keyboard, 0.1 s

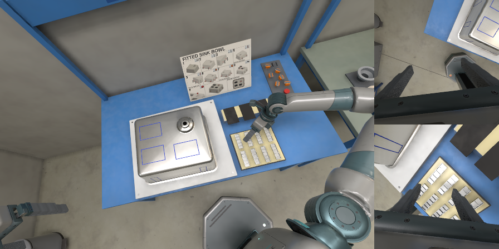R 218 919 319, -25 95 -17, 66 30 68, 83. L -481 509 -71, 0 100 0, 74 0 67, 128. Base. Camera 1018, -12 91 39, 99 13 0

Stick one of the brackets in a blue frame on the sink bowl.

R> a2 f3 s7 k4 e2 l3 x36
